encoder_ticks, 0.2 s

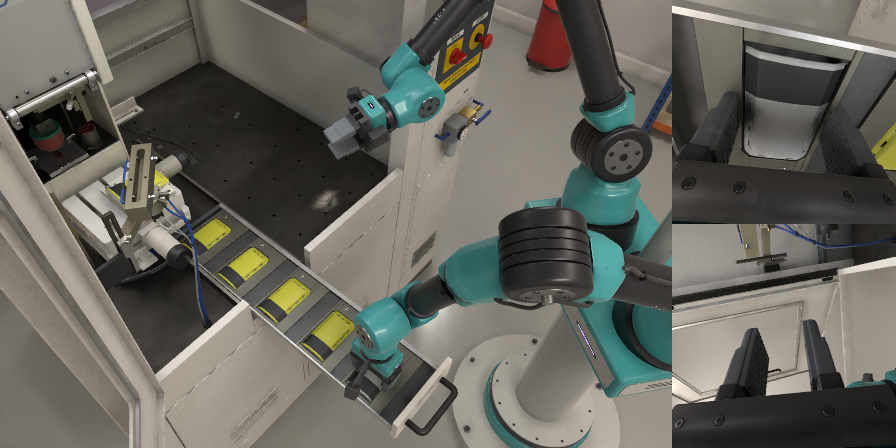R joints 8 18 120 146 32 -93, 629 -209 390, 93 28 -25, -21 -17 -96, 33. L joints -12 57 112 -54 24 103, 597 94 13, 1 0 -100, 63 -78 1, 73. Camera 761 580 1098, -11 -63 -77, -99 17 0
2133,2252,3416,3712,2415,989,33,1914,2694,3327,1429,2325,3219,73

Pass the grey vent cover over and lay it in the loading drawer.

2133,2252,3416,3712,2415,989,33,1914,2694,3327,1429,2325,3219,80
